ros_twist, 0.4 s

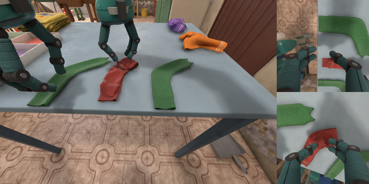R 487 53 55, 0 0 -100, 50 -87 0, 29, tips 0 -23 145, 12 23 147, -12 22 147. L 342 174 87, 0 1 -100, 100 -4 0, 34, tips 0 26 146, 12 -25 147, -12 -25 147. Base. Head 0 49. Camera 186 0 215, 66 0 -75, 0 -100 0

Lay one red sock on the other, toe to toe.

right_twist: {linear: {x: 0.022, y: -0.038, z: 0.017}, angular: {x: 0.07, y: 0.04, z: 0.00}}
right_gripper: {position: 0.030}
right_thumb: {thumb_x: 0.000, thumb_y: 0.000, thumb_z: 0.000}
right_index: {index_x: 0.000, index_y: 0.000, index_z: 0.000}
right_middle: {middle_x: 0.000, middle_y: 0.000, middle_z: 0.000}
left_twist: {linear: {x: 0.000, y: 0.000, z: 0.000}, angular: {x: 0.00, y: 0.00, z: 0.00}}
left_gripper: {position: 0.034}
left_thumb: {thumb_x: 0.000, thumb_y: 0.000, thumb_z: 0.000}
left_index: {index_x: 0.000, index_y: 0.000, index_z: 0.000}
left_middle: {middle_x: 0.000, middle_y: 0.000, middle_z: 0.000}
cmd_vel: {linear: {x: 0.000, y: 0.000}, angular: {z: 0.000}}
head: {pan: 0.00, tilt: 0.00}
